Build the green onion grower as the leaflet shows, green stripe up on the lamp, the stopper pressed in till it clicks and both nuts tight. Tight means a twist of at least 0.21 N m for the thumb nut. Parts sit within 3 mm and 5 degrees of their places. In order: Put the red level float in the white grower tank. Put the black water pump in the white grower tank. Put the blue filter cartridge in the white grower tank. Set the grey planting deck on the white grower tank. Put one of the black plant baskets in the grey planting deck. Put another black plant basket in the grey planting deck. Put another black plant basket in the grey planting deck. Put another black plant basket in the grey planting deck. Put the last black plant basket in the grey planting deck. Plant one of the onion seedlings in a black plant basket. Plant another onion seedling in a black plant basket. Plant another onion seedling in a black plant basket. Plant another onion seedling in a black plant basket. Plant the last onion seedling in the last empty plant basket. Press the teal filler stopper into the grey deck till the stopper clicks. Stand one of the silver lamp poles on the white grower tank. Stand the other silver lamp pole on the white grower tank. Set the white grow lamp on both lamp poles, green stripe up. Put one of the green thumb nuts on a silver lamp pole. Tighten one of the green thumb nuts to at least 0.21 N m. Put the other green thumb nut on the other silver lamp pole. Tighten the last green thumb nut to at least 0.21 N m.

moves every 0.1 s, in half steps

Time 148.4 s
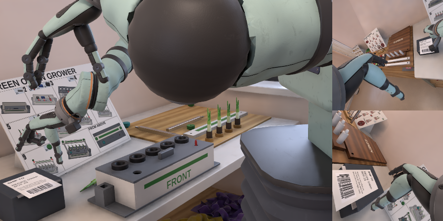C514 R425570455478596518406474522061t512489603i513589604m505537563e492506503 L461519389500600500600500502080t513510603i518411604m503410605e502502323

R559500579532540464500e496484495
R558494566531530467500
R555490555530524469500
R551484545526520471500
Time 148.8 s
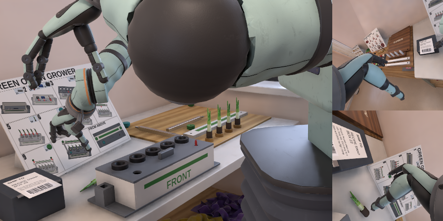C514 R438570471508591542409490540061t512489603i513589604m505537563e492502503 L461519389500600500600500502080t513510603i518411604m503410605e502502323

R542484536522514475500
R534484528517510479500e499496498
R527486521514508483500e498500496
R520488515510506487500e498500495
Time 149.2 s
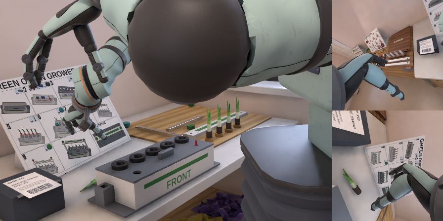C514 R446568478526582552412498547061t512489603i513589604m505537563e492500503 L461519389500600500600500502080t513510603i518411604m503410605e502502323

R513492510505502491500
R506494504503500497500
hold
hold
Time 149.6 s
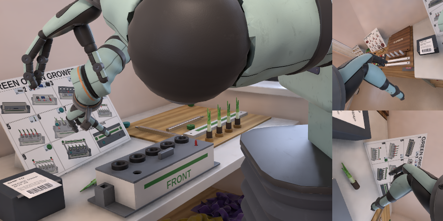C514 R447567479529579554412500548061t512489603i513589604m505537563e492500503 L461519389500600500600500502080t513510603i518411604m503410605e502502323

hold
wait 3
R504516500t500506502i500494502
R504536500500502500500t500513502i500488502
R503556501t500516501i500485501
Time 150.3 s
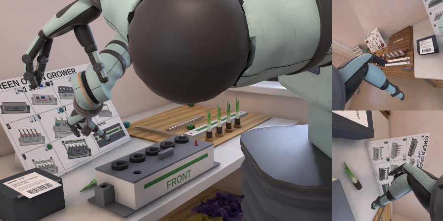C514 R448571479530579554412500548054t513494604i513584605m505537563e492503502 L461519389500600500600500502080t513510603i518411604m503410605e502502323

R501568502501502502500i500489500
R501566502t500509499i500491499
R500556500t500510500i500489500
R502540499t500514500i500488500
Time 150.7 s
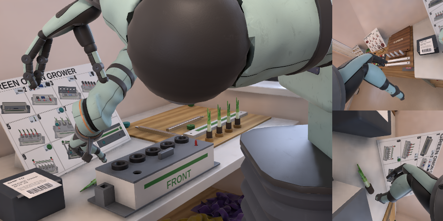C514 R447586479530579554413500549031t513509604i513569605m505537563e493513498 L461519389500600500600500502080t513510603i518411604m503410605e502502323

R504522500t500512500i500489500
R503508501t500509500i500495500
R503500501t500502500i500496500
Rt500498500i500499500
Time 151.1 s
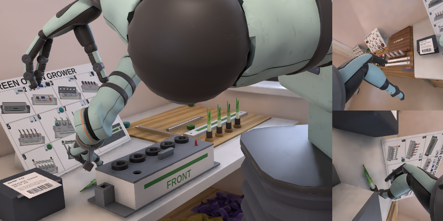C514 R447589479530579554413500549015t513520605i513559605m505537563e493515498 L461519389500600500600500502080t513510603i518411604m503410605e502502323

Rt501508498i501489497m500500499
Rt500502500i500499500
R504486500498494501500t501510498i501491498m500500499
R506476499495488502500t499498501i499504501m500500501
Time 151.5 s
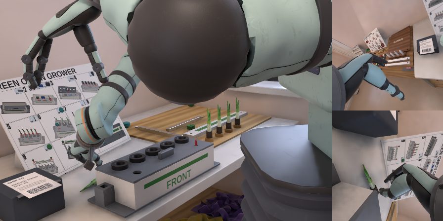C514 R447588479528579554412500547009t513524604i513554605m505537562e493515499 L461519389500600500600500502080t513510603i518411604m503410605e502502323

R505490502495490502500m500500501
R504510500496494502500
hold
R502502499t500499500
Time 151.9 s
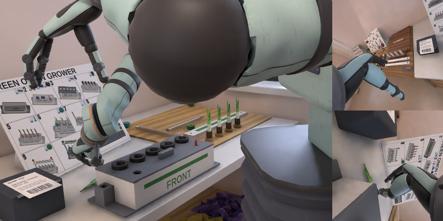C514 R448589479525581553409500542012t512522605i513557605m505537563e494514501 L461519390500600500600500502080t513510603i518411604m503410605e502502323

hold
hold
R503512503502502499500
R502528505504502498500
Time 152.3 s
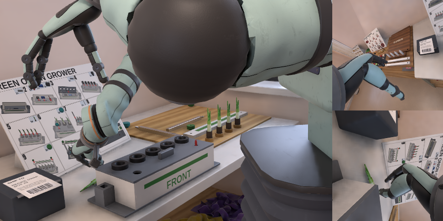C514 R448590479525581553410500543013t512521605i513557605m505537563e494515501 L461519389500600500600500502080t513510603i518411604m503410605e502502323

R502534504
R503534501
R503528501500500500500
R502518499
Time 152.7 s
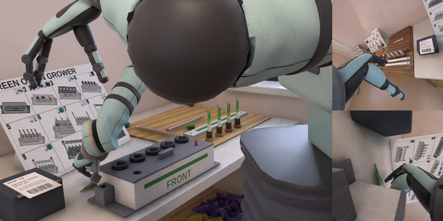C514 R448598480526580554410500544013t512521605i513557605m505537563e495521498 L461519389500600500600500502080t513510603i518411604m503410605e502502323

R503506501
hold
hold
Rt500504500i500498500
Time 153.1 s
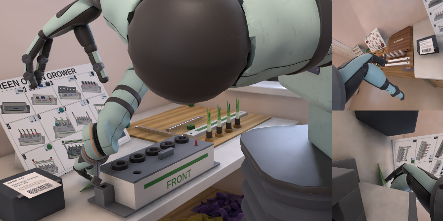C514 R448599480526580554410500543013t512521605i513557605m505537563e495522497 L461519389500600500600500502080t513510603i518411604m503410605e502502323

Rt500506500i500496500
hold
Rt500505500i500496500
Rt500505500i500496500
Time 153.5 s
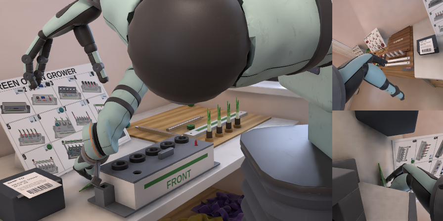C514 R448599480526580554410500543004t513528605i513553605m505537563e495521497 L461519389500600500600500502080t513510603i518411604m503410605e502502323

Rt500505500i500496500
Rt500505500i500495500
Rt500503499i500497499m500500499
Rt501507497i501493497m500500498
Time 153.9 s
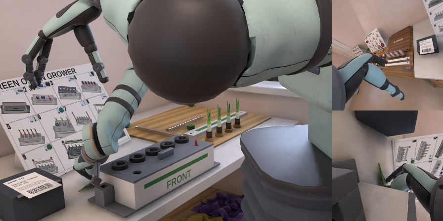C514 R448599480526580554410500543002t512529605i513551606m505537562e495521497 L461519389500600500600500502080t513510603i518411604m503410605e502502323

Rt501511496i502489496m500500497
Rt501511496
Rt501511496m500500497
hold
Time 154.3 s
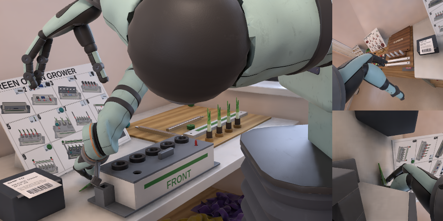C514 R448599480526580554410500543000t513530604i513550605m505537559e495521497 L461519389500600500600500502080t513510603i518411604m503410605e502502323

Rm500500497
hold
R502494499
R503478501496500502500m500500497
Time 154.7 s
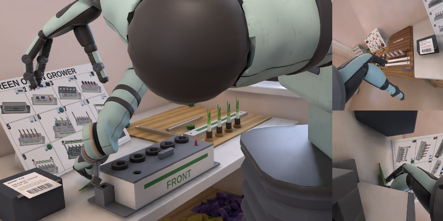C514 R448598480526580554410500543000t513531604i513550605m505537557e495521497 L461519389500600500600500502080t513510603i518411604m503410605e502502323

R503458503491498504500
R503444503482494508500
R503436503474490511500m500500498
R504434505471490513500
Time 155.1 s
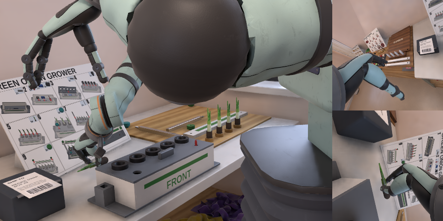C514 R448586480517589542408500538000t513531604i513550605m505537554e496513509 L461519389500600500600500502080t513510603i518411604m503410605e502502323

R505434507470490511500
R504434505470488511500
R503436503468488512500
R505440502467488510500
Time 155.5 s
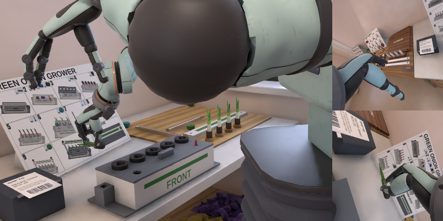C514 R448573480505598520404499530000t513531604i513550605m505537553e503504524 L461519390500600500600500502080t513510603i518411604m503410605e502502323

R508446499466488508500
R511456495468490507500
R514462492468490507500
R517470488466488506500e539482538
